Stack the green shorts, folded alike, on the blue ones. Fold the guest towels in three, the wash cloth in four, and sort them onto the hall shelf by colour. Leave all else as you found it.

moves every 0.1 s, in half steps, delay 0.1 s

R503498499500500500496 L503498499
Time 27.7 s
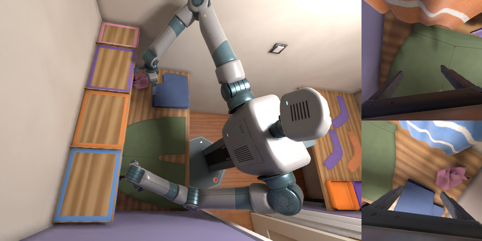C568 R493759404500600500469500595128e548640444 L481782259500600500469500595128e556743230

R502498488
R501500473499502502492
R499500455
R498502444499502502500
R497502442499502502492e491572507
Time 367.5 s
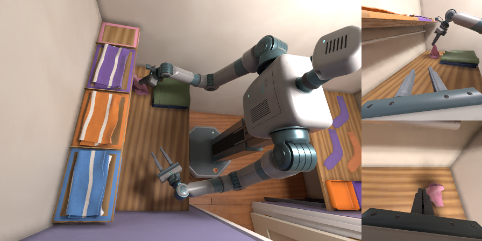C568 R475763408440579512521500598003e594741408 L506757295450526583586500551045e624746252

R507444439496472505500
R504442446495468507500
R505440449497466509500
R505440451496464511500
R505438451494464511500
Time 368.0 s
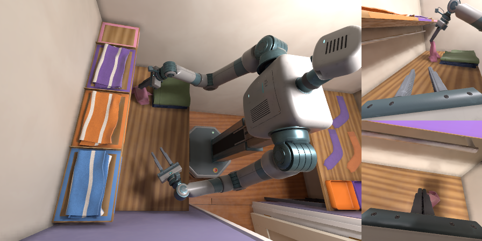C568 R476752395437578499502502600003e592740409 L506757295450526583586500551045e624746252

R505436451494464511500
R506436453494464511500
R507434456496464511500
R509432457496464511500
R509432457494464511500
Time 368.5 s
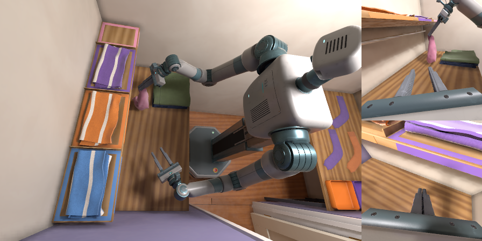C568 R477739384434572479474504596003e589738416 L506757295450526583586500551045e624746252

R506434458494462511500
R506436460494462511500
R505440462496464511500
R507442462496464511500
R507442462494464511500
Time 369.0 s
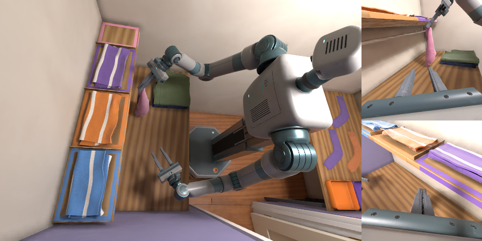C568 R478724374437565458447504585003e583733422 L506757295450526583586500551045e624746252

R505442462494464511500
R505444462494466511500
R505448462492468512500
R506450460485472514500
R505450457477478517500e497506480
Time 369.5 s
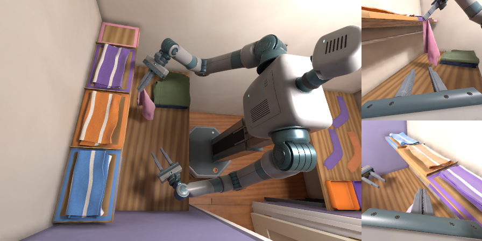C568 R479711365447558438424501566003e576727426 L506757295450526583586500551045e624746252

R503450456472482518500e502514469
R503452455472482520500e504516463
R501454454472482520500
R501460456472484518500
R500466464476486515500
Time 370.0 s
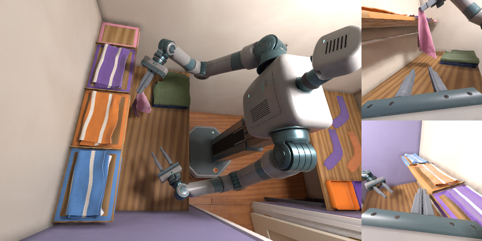C568 R479700355452537420415501552003e576729421 L506757295450526583586500551045e624746252

R499474472483490513500
R502484484489494507500
hold
hold
hold
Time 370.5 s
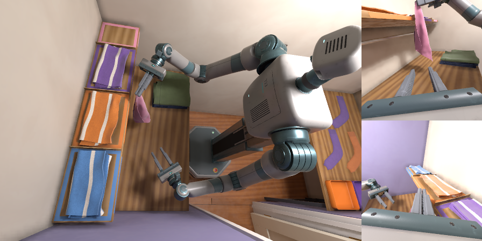C568 R479695349456523413411501546003e576731416 L506757295450526583586500551045e624746252

hold
hold
hold
hold
R504498501
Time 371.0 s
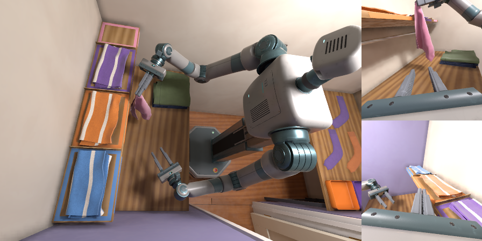C568 R479695349456523413411501546003e576731416 L506757295450526583586500551045e624746252

hold
hold
hold
hold
hold
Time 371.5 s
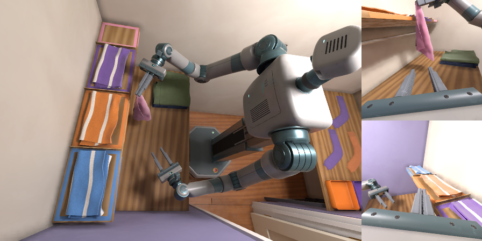C568 R479695349456523413411501546003e576731416 L506757295450526583586500551045e624746252

hold
hold
hold
hold
hold
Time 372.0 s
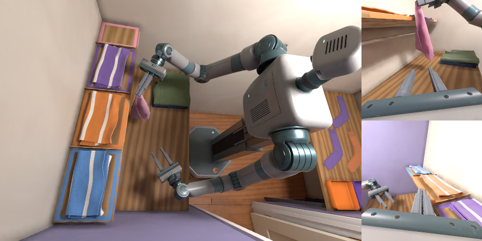C568 R479695349456523413411501546003e576731416 L506757295450526583586500551045e624746252

hold
hold
hold
hold
hold
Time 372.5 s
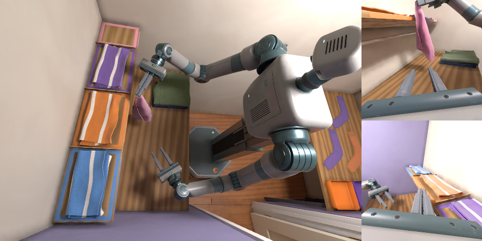C568 R479695349456523413411501546003e576731416 L506757295450526583586500551045e624746252

hold
hold
hold
hold
hold
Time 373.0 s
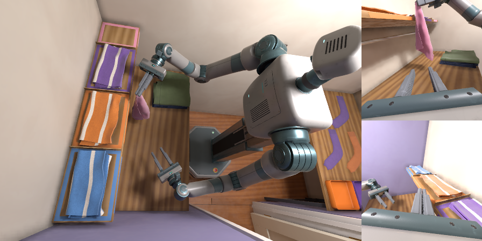C568 R479695349456523413411501546003e576731416 L506757295450526583586500551045e624746252

hold
hold
hold
hold
hold
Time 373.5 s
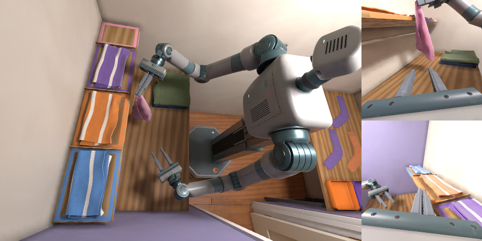C568 R479695349456523413411501546003e576731416 L506757295450526583586500551045e624746252

hold
hold
hold
hold
hold
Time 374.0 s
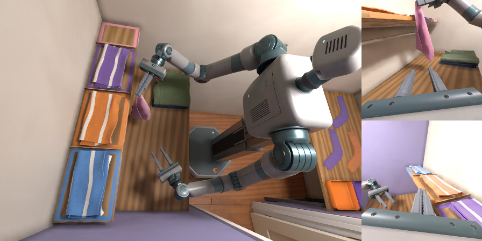C568 R479695349456523413411501546003e576731416 L506757295450526583586500551045e624746252

hold
hold
hold
hold
hold
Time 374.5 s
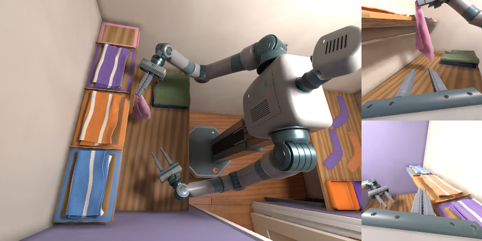C568 R479695349456523413411501546003e576731416 L506757295450526583586500551045e624746252

hold
hold
hold
hold
hold
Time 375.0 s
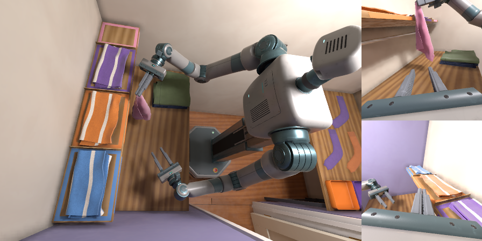C568 R479695349456523413411501546003e576731416 L506757295450526583586500551045e624746252

hold
hold
hold
hold
hold
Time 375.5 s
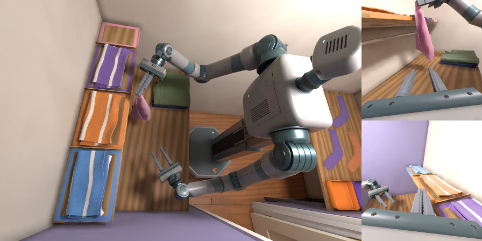C568 R479695349456523413411501546003e576731416 L506757295450526583586500551045e624746252

hold
hold
hold
hold
hold
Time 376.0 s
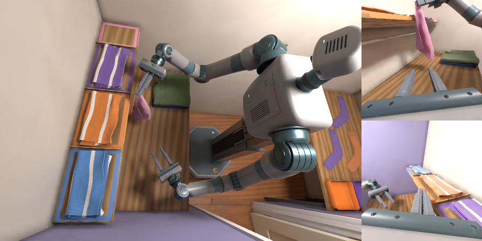C568 R479695349456523413411501546003e576731416 L506757295450526583586500551045e624746252

hold
hold
hold
hold
hold
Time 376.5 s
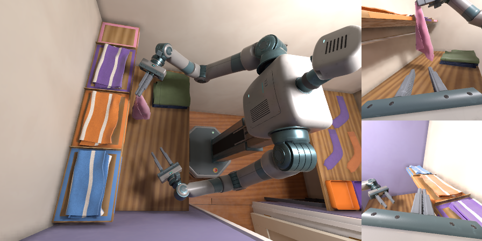C568 R479695349456523413411501546003e576731416 L506757295450526583586500551045e624746252

hold
hold
hold
hold
hold
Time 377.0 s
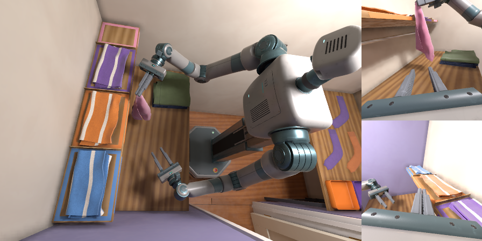C568 R479695349456523413411501546003e576731416 L506757295450526583586500551045e624746252

hold
hold
hold
hold
hold
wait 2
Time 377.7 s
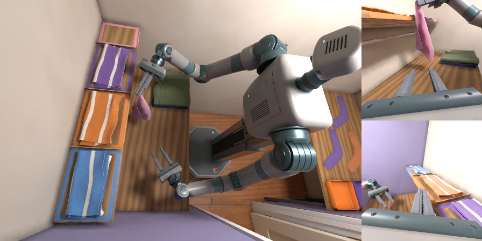C568 R479695349456523413411501546003e576731416 L506757295450526583586500551045e624746252

hold
hold
hold
hold
hold
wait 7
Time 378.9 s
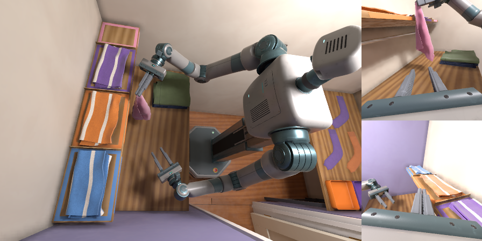C568 R479695349456523413411501546003e576731416 L506757295450526583586500551045e624746252

hold
hold
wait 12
L502494513498500499500
L498488529494498498503
L493478549491498495500e486504527
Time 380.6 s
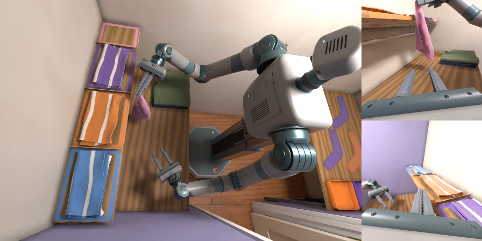C568 R479695349456523413411501546003e576731416 L506757296450527583586501551045e624746252

L489474562487498493497e478504533
L487474567486498491500e469502534
L484478569484498490500e465502534
L483482566484498490500e459502537
L481486565486498491497e456500540
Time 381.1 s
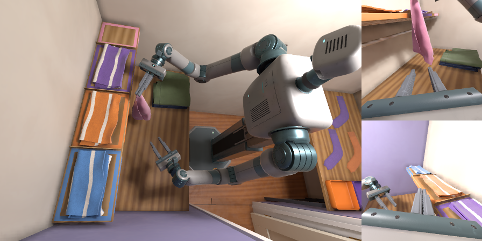C568 R479695349456523413411501546003e576731416 L503752310451538578585500553043e619747259

L475488563486498491500e451498542
R503498499 L474492563486498491500
L470494561487494493500
L467496563492490497500
L463498561498486499500
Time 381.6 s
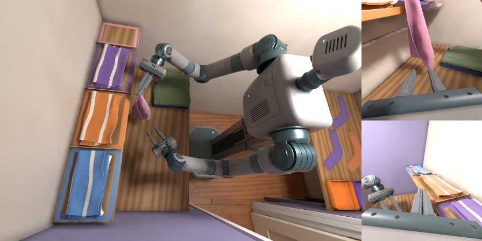C568 R479695349456523413411501546003e576731416 L496750324452549573583500555040e609747268

L461500556503482503500
L464502547505482504500e498494567
L471502534505486504500e500494555
L483500519
hold
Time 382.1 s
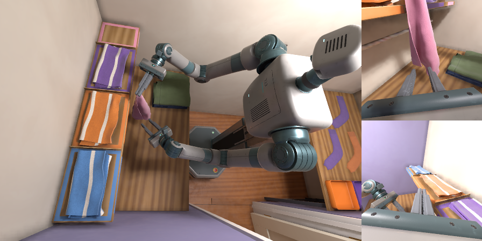C568 R479695349456522413411501546003e576731416 L489751335443547568577500564040e608746282

L501500498500498500500
hold
hold
L497498501
L494498506
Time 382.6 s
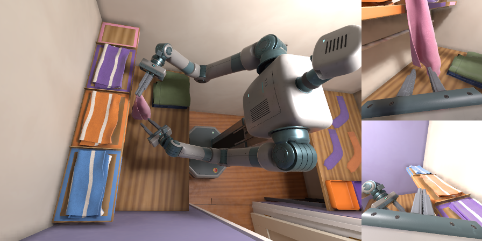C568 R479695349456523413411501546003e576731416 L487751336442546567576500565040e608746284

L486498510
L482498515
L479498516
L479500518
L481500519
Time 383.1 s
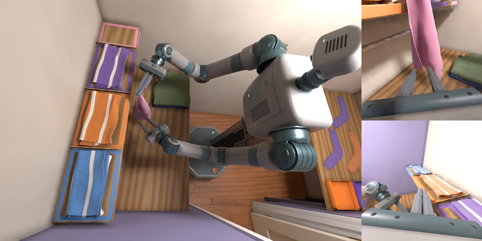C568 R479695349456523413411501546003e576731416 L483751339442546567576500565040e604745285

L481500519
L484498516
L488498511e480496497
Le486498491
hold
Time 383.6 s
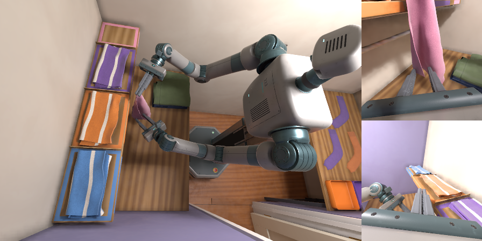C568 R479695350456522413411501546003e576731416 L479752343442547567576500565040e600743287

hold
hold
hold
L497498497500500500493
L494498494500500500486
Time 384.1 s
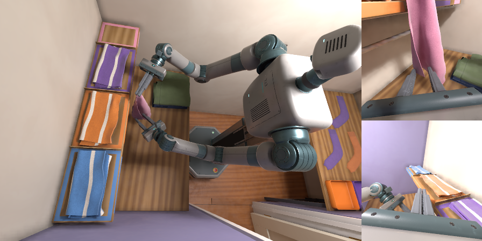C568 R479695349456522413411501546003e576731416 L479751343442546567576500565040e600743286

L494498492
L496500492500500500494
L498500495
L497498497500500500490
L497498497500500500490
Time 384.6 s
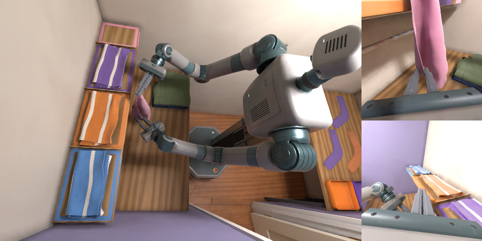C568 R479695349456523413411501546003e576731416 L478752342442547567576500565020e598743285

L498498495500500500497
L498498495
L497496497
hold
hold
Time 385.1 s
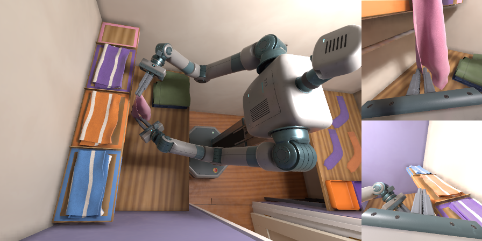C568 R479695349456523413411501546003e576731416 L476752341442547567576500565010e597743285

L501498498
L501498498500500500495
hold
hold
hold
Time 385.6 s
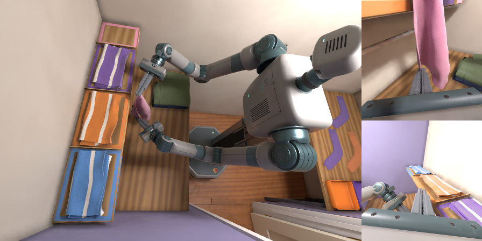C568 R479695349456522413411501546003e576731416 L476752341442547567576500565002e597743285

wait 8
R505500504502498501500 L505496487500502500500
R507504511504498499500 L507494473500504500500
R508512520506496500500 L512490455498508499500
R510520525507496498500 L513486445496510499500
R510528525507496498500 L515482440497512497500
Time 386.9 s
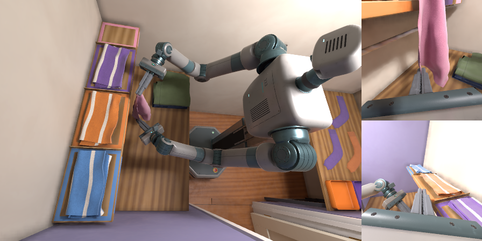C568 R479696351457524413411500545003e576731418 L477751337444547568577500564002e596743281

R512532526510496497500 L518480438497512497500e483498445
R516536521510494495500 L522478438497512497500e485496446
R519538517512494496500 L526476439496512499500e487496447
R524546515512492496500 L525470441496512499500
R528550512515492495500 L526466445499514497500
